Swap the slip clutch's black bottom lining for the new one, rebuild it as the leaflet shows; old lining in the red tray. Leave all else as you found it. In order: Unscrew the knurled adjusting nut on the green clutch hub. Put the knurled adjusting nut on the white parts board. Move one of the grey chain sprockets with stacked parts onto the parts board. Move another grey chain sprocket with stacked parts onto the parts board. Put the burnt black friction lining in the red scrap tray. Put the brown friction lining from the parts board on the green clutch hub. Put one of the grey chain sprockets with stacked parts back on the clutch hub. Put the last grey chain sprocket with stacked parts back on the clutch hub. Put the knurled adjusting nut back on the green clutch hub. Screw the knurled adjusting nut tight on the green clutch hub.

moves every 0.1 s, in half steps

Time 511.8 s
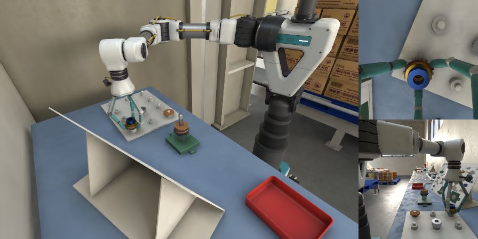C534 R446610412500600500586500550050t500469698i526516699m472516699e479537498

R503510499
hold
hold
hold
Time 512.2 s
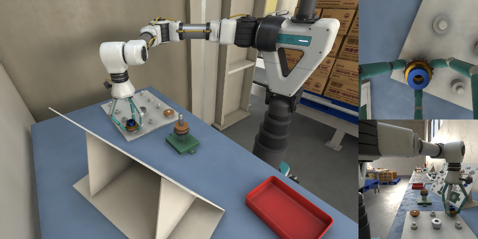C534 R446612412500600500586500550050t500469698i526516699m472516699e479537498

hold
R503498499t500509499i487493497m514492497
Rt500501500i500500501m500500501
Rt500499500i501500500m499500500
R504492501t500498500i501501500m499500500
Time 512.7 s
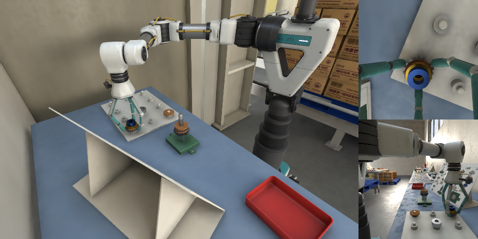C534 R446612412500600500586500550054t500468699i528517700m471518699e479537498

R504478501i501501499m499500499
R504456501t500498500i502501500m498501500
R507422500t500494500i505503500m496503500
R515394496i505502500m496502500e500464493
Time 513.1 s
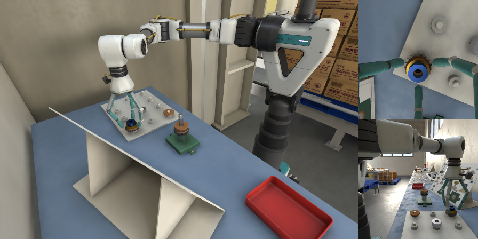C534 R447605412500600500586500550061t500463699i532519699m468519699e479536498

R534376487t500496501e501458491
R556374478e501452484
R580384468
R599398462
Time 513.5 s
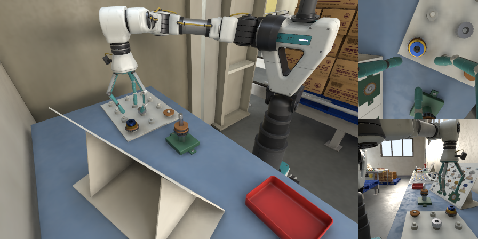C534 R455586408499600500586501550066t500461700i534520699m466520699e479529497

R616418456
R623432452
R632446450
R635458450
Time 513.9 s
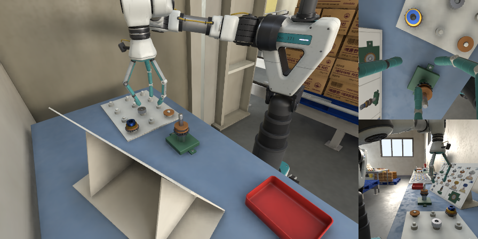C534 R474575401499600500586501550066t500461700i534520699m466520699e479524491

R637474449
R632492450e504472449
R610514457e501482460
R582540469e499498473
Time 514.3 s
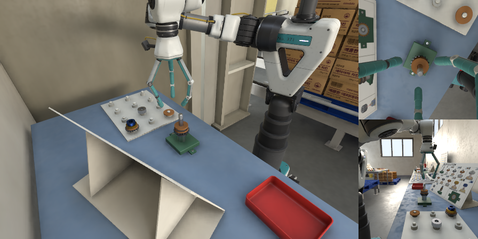C534 R493575393499600500586501550066t500461700i534520699m466520699e479519482

R549572483
R525600493
R510616500
R504616501e492552512
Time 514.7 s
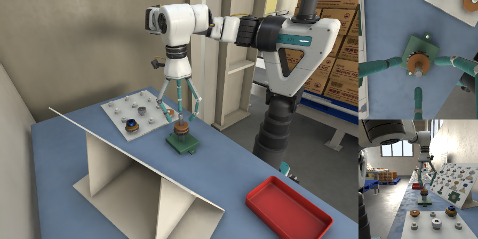C534 R497590391500600500586500550066t500461700i534520699m466520699e478524480

R504596501
R504568501
R504540501
hold
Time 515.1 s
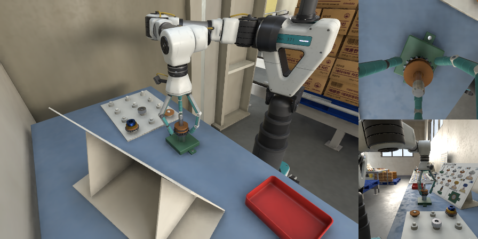C534 R498601391500600500586500550066t500461700i534520699m466520699e477530481

hold
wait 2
Rt500503500i498499500m502499500
R501500498t500508500i493496500m507496500
Rt500501500i499499500m501499500
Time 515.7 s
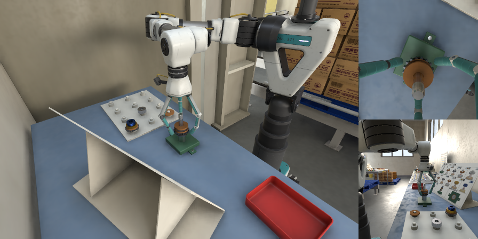C534 R498602391500600500586500550060t500464700i532519699m468519699e477530481

Rt500507499i491495499m508495499
Rt500514497i482490496m517490496
Rt500523494i473484492m527485492
Ri474485492m526485492
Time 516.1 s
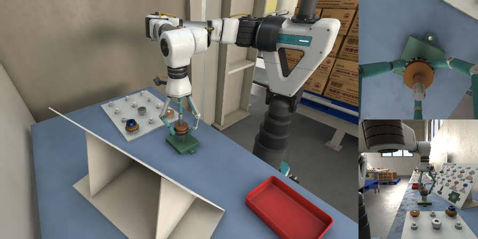C534 R497602391500600500586500550050t500469699i528516699m472516699e477530481

R503494499
R503482502
R503464502
R503440499m526485492
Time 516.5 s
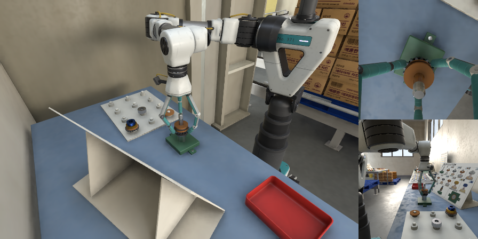C534 R497601391500600500586500550050t500470698i527516699m472516699e477530481

R503424499
R503412499
R504408501
R504408501
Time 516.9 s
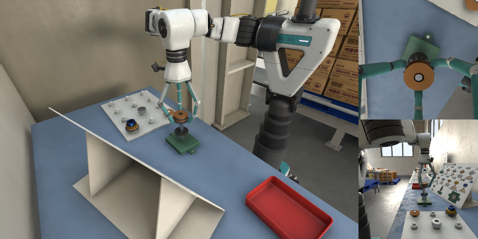C534 R497588391500600500586500550050t500470698i528516699m472516699e478525480

R502410501
R489420512e508466513
R474434531t500517496i474486492e506478533
R449458557e506492565
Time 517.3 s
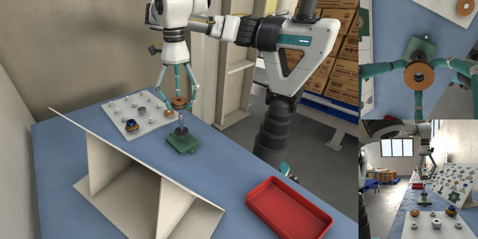C534 R496576393500600500586500550050t500470698i528516699m472516699e479520481

R428484579
R412512592
R408532597
R412552592
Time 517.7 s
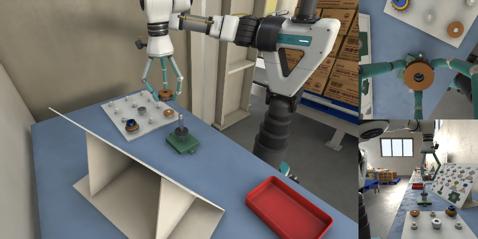C534 R483576406500600500586500550050t500470698i527516699m472516699e480523496

R418566587
R427582578e517542580
R435596569
R449608557
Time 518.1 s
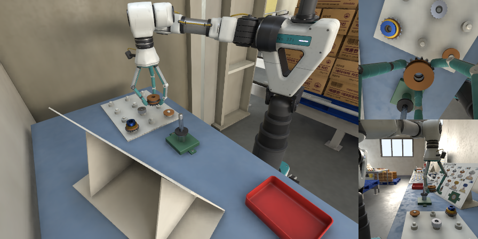C534 R470588419500600500586500550050t500470698i527516699m472516699e482530509

R463612543
R479598527
R491574513i473487492
R498542506
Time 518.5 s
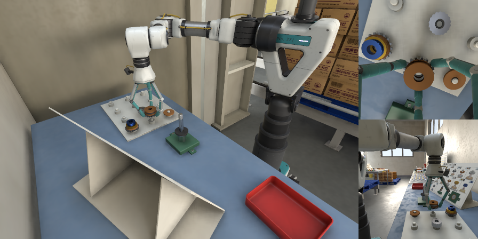C534 R465605424500600500586500550050t500470698i527516699m472516699e484536514

hold
hold
R503498499
hold
hold
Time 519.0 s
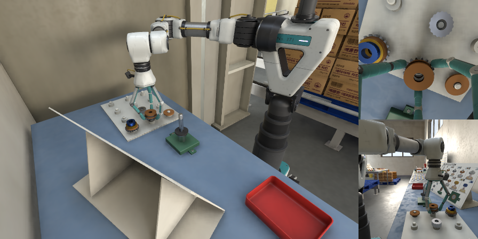C534 R465608425500600500586500550050t500470698i527517699m472516699e484537515

R503506499
R503514499
R503520499
R503518499
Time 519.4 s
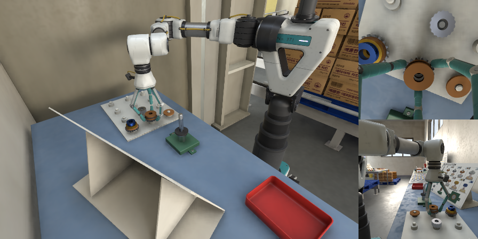C534 R465610425500600500586500550050t500470698i527517699m472516699e484538515

hold
Ri474486491m527486491
hold
hold
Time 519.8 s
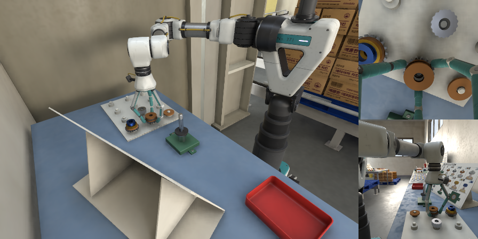C534 R465612425500600500586500550050t500470698i527517699m472517699e484538515

R502498501t500513497i480489494m520489494
R502500501t500504499i493496498m507496498
R503498499t500499500i500501500m499500500
R503492499t500499500i501501500m499500500
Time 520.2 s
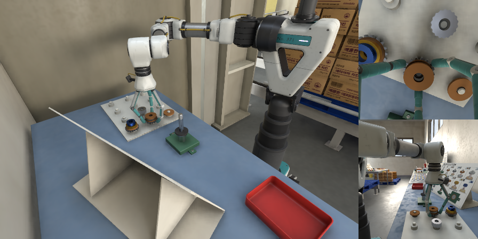C534 R464612425500600500586500550053t500469698i528517699m471517699e484538515

R503476499t500498500i501501500m499501500
R503454499t500498500i502501500m499501500
R509418494t500494500i505503500m496503500
R516388487i505502500m496502500e496466488
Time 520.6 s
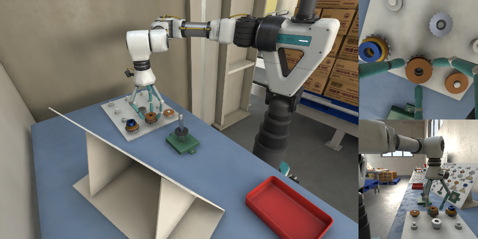C534 R465604424500600500586500550061t500464698i532519699m468519699e484537515

R532372471t500495501e492456473
R548368455e488450458
R565378438m499500501
R580394424
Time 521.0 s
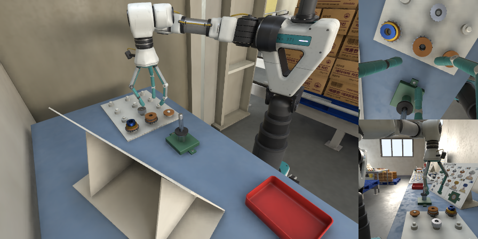C534 R472585417499600500586501550066t500461699i534520699m466520699e482529509

R591412410
R600430404e485454402
R605452398
R605474400
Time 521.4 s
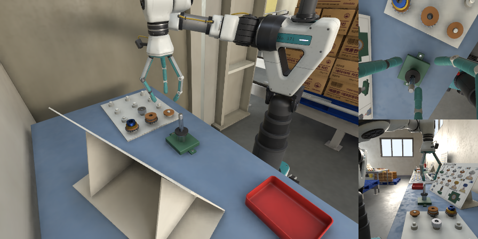C534 R487574402499600500586501550066t500461699i534520699m466520700e480522493

R589504413e496480414
R569536436
R542572461
R521602483
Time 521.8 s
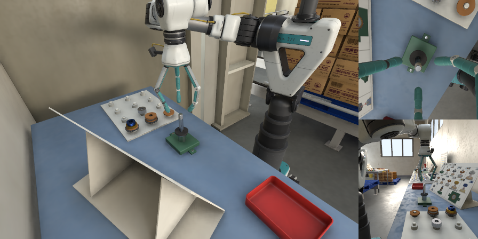C534 R497583391499600501586500550066t500461699i534520699m466520700e479522480

R509622494
R504624501e491560513
R504604501e494546508
R504576501
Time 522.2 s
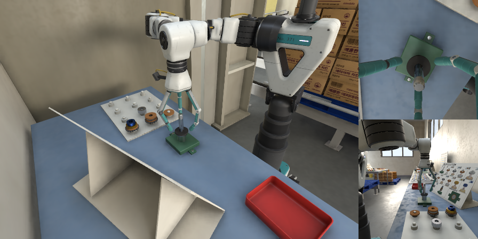C534 R497599391500600501586500550066t500461699i534520699m466520700e477529480

R504542501
hold
hold
hold
R503498499
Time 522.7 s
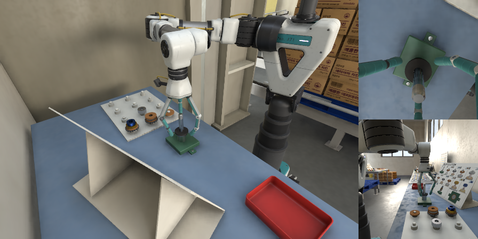C534 R498603391500600500586500550066t500461699i534520699m466520700e477531481

hold
Rt500505500i496497500m505497499
R503500499t500511500i491494500m510494499
Rt500512500i490494500m511494500
Rt500501500i499500500m501500500
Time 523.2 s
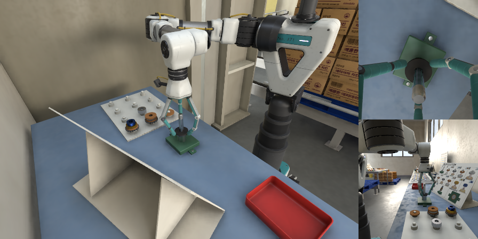C534 R497603391500600500586500550047t500471700i526515699m474515700e477531481

Rt500505499i494497499m506496499
Rt500511497i486492496m514492496
Rt500518495i478487493m522487493
hold
Rt500515496
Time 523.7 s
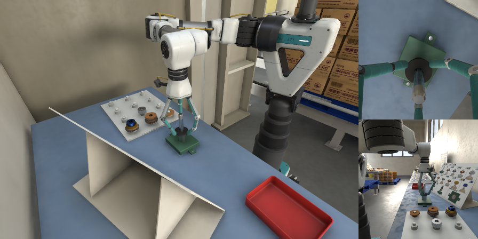C534 R497604391500600500586500550043t500473698i525515699m476515699e477531481

hold
R502488501
R502472501
R503450499
R503428499
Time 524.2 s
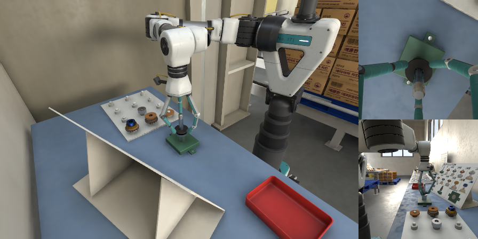C534 R497600391500600500586500550043t500473698i525515699m476515699e477530481

R503416499
R503408499
R503406499e507458497
R503408499
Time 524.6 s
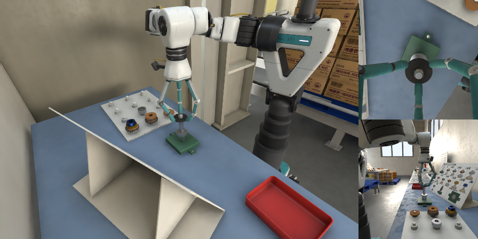C534 R497587391500600500586500550043t500473698i525515699m476515699e478524480

R514418487
R534432468
R560452442
R582468416e514470403
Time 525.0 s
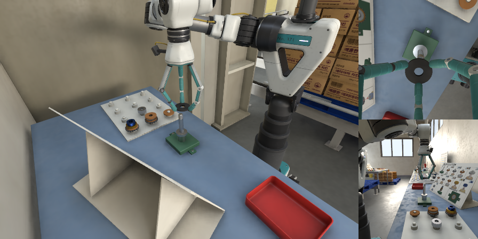C534 R501576387500600500586500550043t500473698i525515699m476515699e479518475

R598482400e521468386
R604492392
R608502390
R610508391i479489494
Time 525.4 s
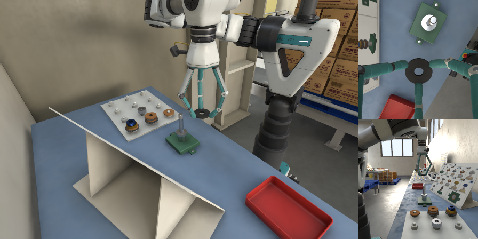C534 R516574371500600500586500550043t500473698i525515699m476515699e483513455

R608514390e546494374
R607520391e553494378
R607524391
R606530393
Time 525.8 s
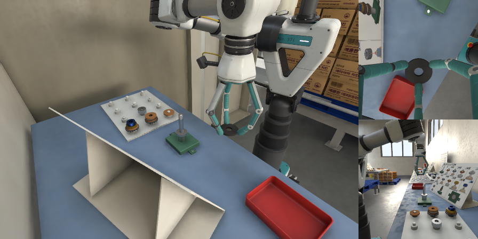C534 R533577354500600501586500550043t500473698i524515699m476514699e492512434

R604536395
R604540395e572522392
R602548398e579522397
R599556399e583530402
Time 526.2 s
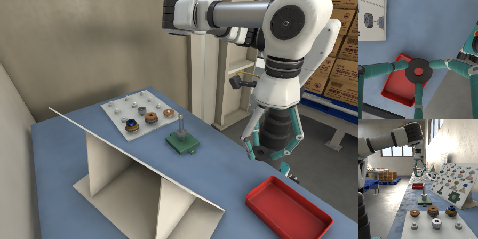C534 R549583337500600501586500550043t500473698i524515699m476514699e504515416

R592570406e581538410
R581586418
R563590437
R543582459
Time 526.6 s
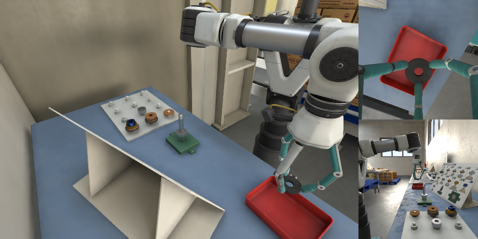C534 R562596323500600501586500550043t500473698i524515699m476514699e516522402

R525558478
R510534492
hold
hold
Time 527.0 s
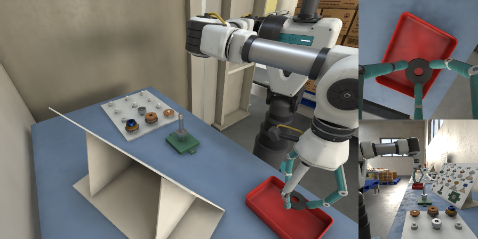C534 R564604320500600500586500550043t500473698i524515699m476514699e518526400

hold
hold
R500504500
R498510499
R498522499
